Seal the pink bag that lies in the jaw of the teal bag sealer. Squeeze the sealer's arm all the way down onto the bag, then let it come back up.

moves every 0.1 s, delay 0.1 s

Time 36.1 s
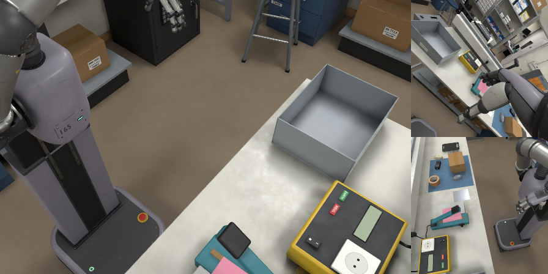C552 R478615426500600500578500437081t513490603i518589604m503589605r489590602e419589378

hold
Rt506503501i500503499m500501500
Rt531522501i501508497m500508499r500503499
Rt549548489i503521488m500519496r499511496
Rt543570472i504527481m500530487r497524487
Rt511576460i504523481m500529483r496526483
Rt490555468i502514486m500516489
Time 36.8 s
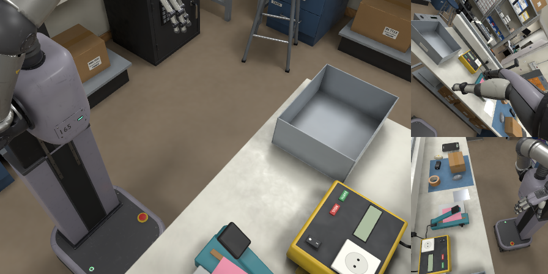C552 R478615426500600500578500437065t560530596i520607594m503608601r488601598e419589378

Rt483530482i501505494m501508493r498510491
Rt488512493m501505495r499505495
Rt492505498
R501502496
R504506490
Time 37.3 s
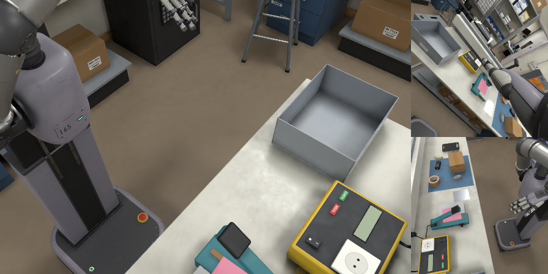C552 R478615426500600500578500437024t549586563i522618585m504628586r485622582e419589378

R508513480499500499500
R511519470
R515525461499500498500
R517529453499500498500
R519531449498500498500
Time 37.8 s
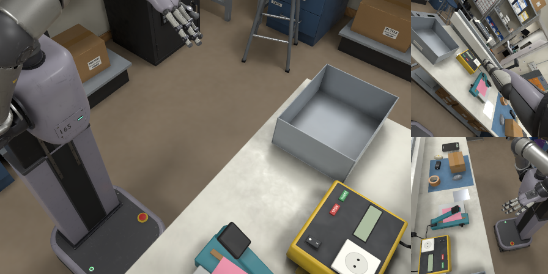C552 R481620417501600499578499437023t547587563i522618585m504629585r485622582e420589370

R520531448498500498500
R520530448498500498500
R520530448498500498500
R520531447498500498500
R520531447498500498500
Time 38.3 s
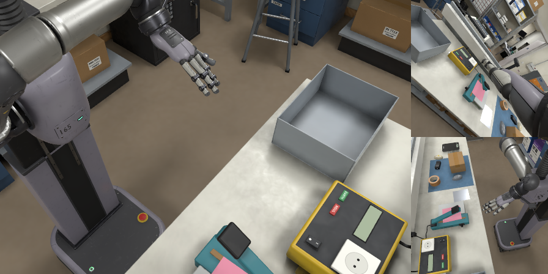C552 R490634395504600497578495437023t547587563i522618585m504629585r485622582e420594352

R520532447498500498500
R519533447498500498500
R519533447498500497500
R519533448498500497500
R519532449498500497500
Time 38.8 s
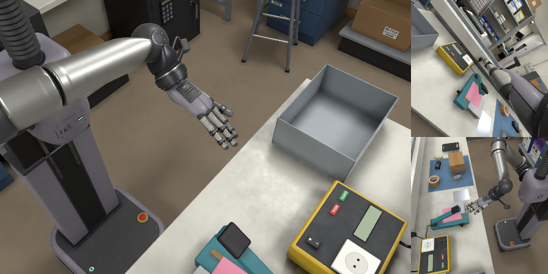C552 R499648372507600494578491438023t547587563i522618585m504629585r485622582e420601339

R519531448498500498500
R519530448498500498500
R518531448498500498500
R518533450497500497500
R517535450
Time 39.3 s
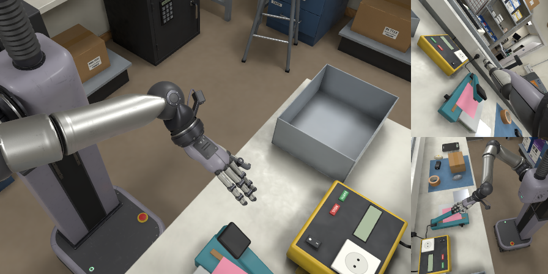C552 R508662349510599492577487438023t547587563i522618585m504629585r485622582e419609329

R517534454498500497500
R515531459498500498500
R513526466498500498500
R510522472
R508517479499500498500
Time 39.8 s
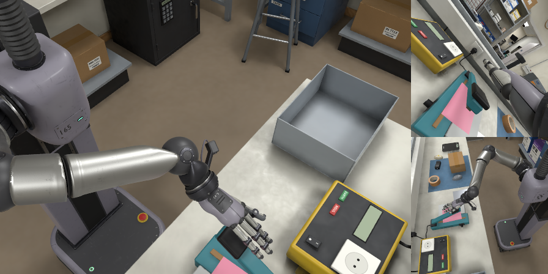C552 R515676329513598489577483438023t547587563i522618585m504629585r485622582e421619324

R506512485
R504507492
R502503497
hold
R500499501
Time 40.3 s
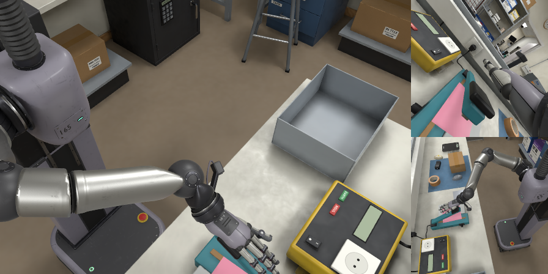C552 R518681323515598488577481439023t547587563i522618585m504629585r485622582e422623322

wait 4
R500498502
hold
hold
R499499502
hold
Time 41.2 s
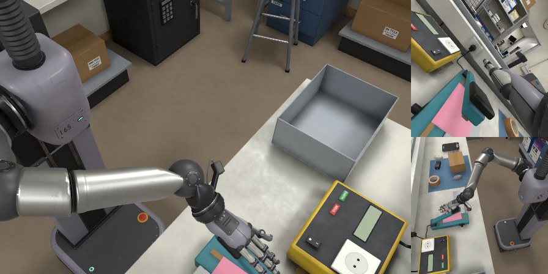C552 R518681323515598488577481439023t547587563i522618585m504629585r485622582e422622322

hold
R499504502
R499509502
R498517503
R498522503499500500500
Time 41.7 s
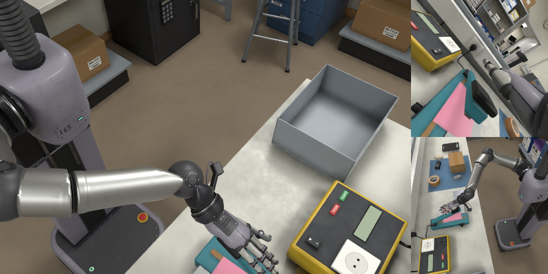C552 R518683323515598488576481438023t547587563i522618585m504629585r485622582e422623322

R495526505498500498500
R491529508496500496500e501513495
R489532510494500493500e501516494
R488535509493501492500e502520494
R490536508492500491500
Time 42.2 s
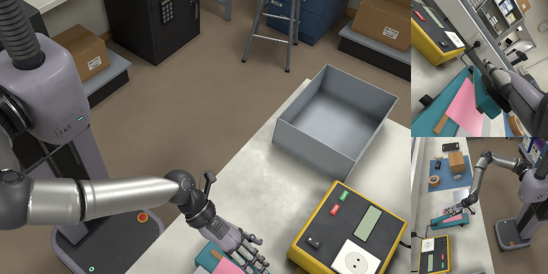C552 R515695325520597483575474440023t547587563i522618585m504629585r485622582e423627321

R492535507493500491500
R494532505493500491500
R496528503494500492500t500500499
R497523502495500494500
R498519502496500496500
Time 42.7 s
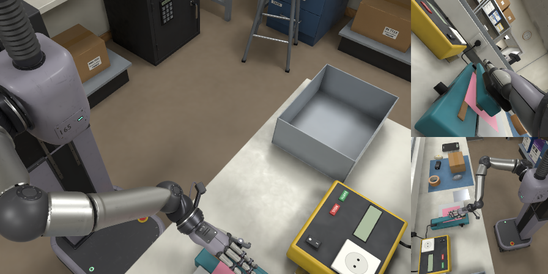C552 R512708327532591474571459443023t546587562i522618585m504629585r485622582e425637320

R498515502497500497500t499500500
R499512502498500497500t501500500
R500510502498500498500
R500508501t501500500
R500507501
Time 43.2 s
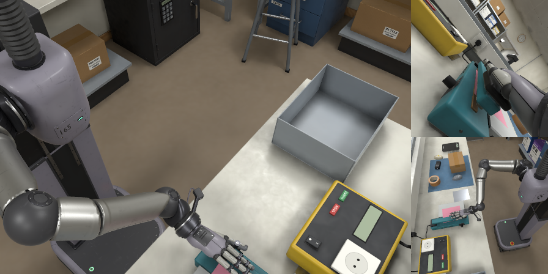C552 R512714327536589471569454444023t547588562i522618585m504629585r485622582e427642321

R500507500t501500501
R500507500
R500507499
Rt500500501
R499507498t499500501
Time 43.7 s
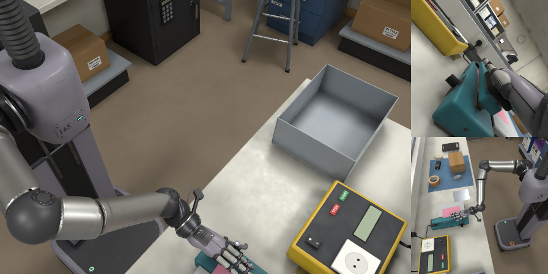C552 R512715328537588471569453444024t548587562i522618585m504629585r485622582e428643321

hold
Rt499500500
hold
hold
R500503500
R500498500t500500501
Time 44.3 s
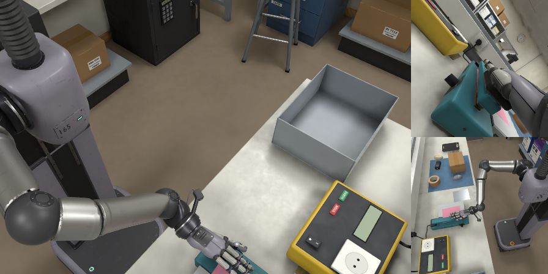C552 R512715327536589471568454444023t545588562i522618585m504629585r485622582e428643321

R501491500500499502500t502499501i500502497
R501483499501499503500t501500500e494489497
R502474497503500505500t501500500
R503467496505500507500
R505463496507500509500t501499500
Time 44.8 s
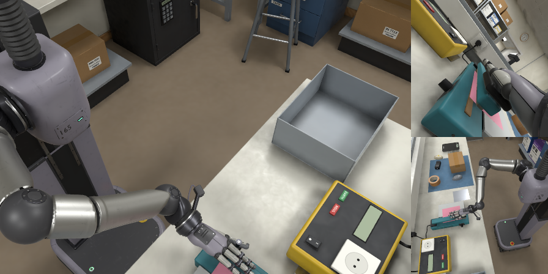C552 R512709327533591474571458443024t547587563i522618585m504629585r485622582e426639320

R506462496508500509500
R508463494507500509500t500500499
R508463493507500509500t500501500
R508461494t502500500e495482503
R507458496t499500500
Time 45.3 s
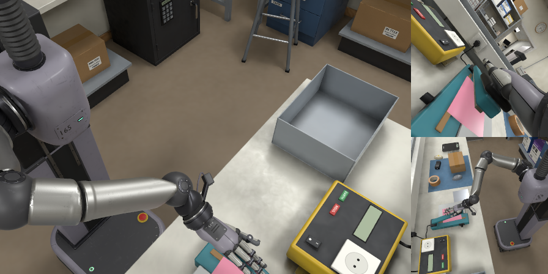C552 R515694325520597484575475439024t548587562i522618585m504629585r485622582e423628321

R502454500t499500500
R496450504t498501500
R489449511
R482452517
R476458523
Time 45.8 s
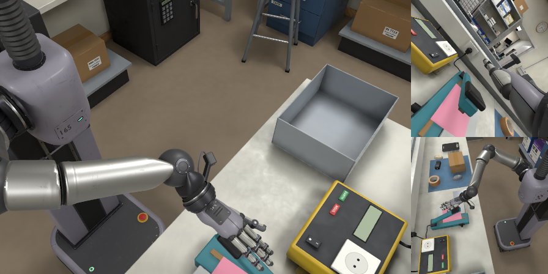C552 R514674326519597485575476439023t547587562i522618585m504629585r485622582e419618322

R472463526t501500500
R469471526e478482500
R470478525
R474486521t498501500
R480491517t497501500
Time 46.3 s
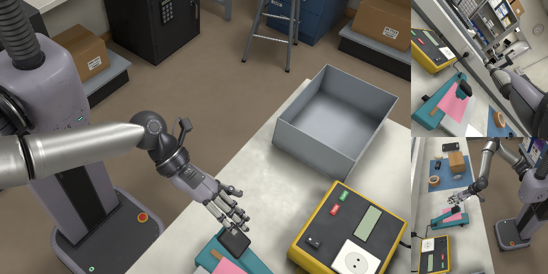C552 R502660336519597485575476439024t548587562i522618584m504629585r485622582e409609323

R488496511
Rt499500500
Rt501499500
hold
hold
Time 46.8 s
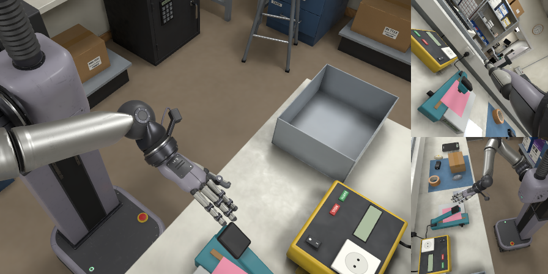C552 R497659339519597485575476439023t545588562i522618584m504629585r485622582e406607323

hold
hold
hold
hold
hold
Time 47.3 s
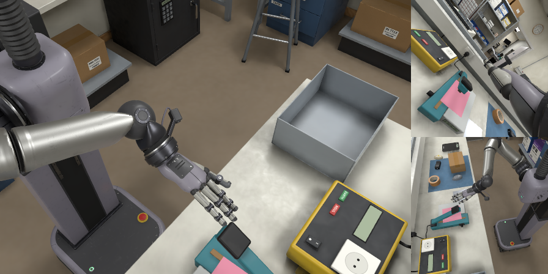C552 R498659339519597485575476439024t546587562i522618584m504629585r485622582e406607323

hold
hold
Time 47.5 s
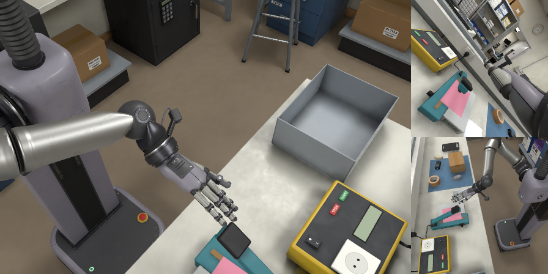C552 R498659339519597485575476439024t546587562i522619584m504629585r485622582e406607323

hold
hold
hold
hold
hold
hold
hold
Ri500501499
hold
hold
Ri500501499
Ri500501499
hold
Ri500501499
done
